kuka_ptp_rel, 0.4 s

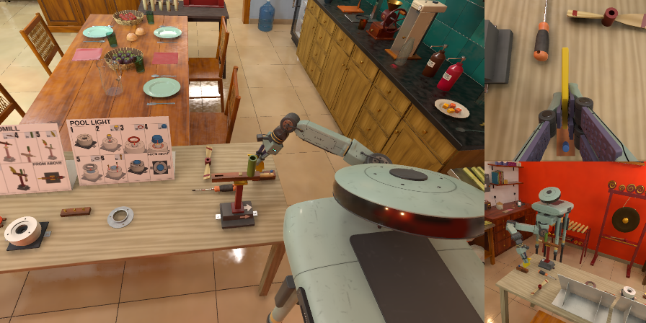R joints 54 101 -82 106 -61 73 -38, 707 111 127, 1 45 -89, 100 -1 0, 5. Torso joints 620. Base. Camera -105 362 1020, 67 -15 -73, -15 -99 7

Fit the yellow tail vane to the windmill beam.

PTP_REL {A1 -0.16, A2 0.52, A3 0.47, A4 -0.39, A5 0.61, A6 0.39, A7 0.03}
GRIP(0.0)
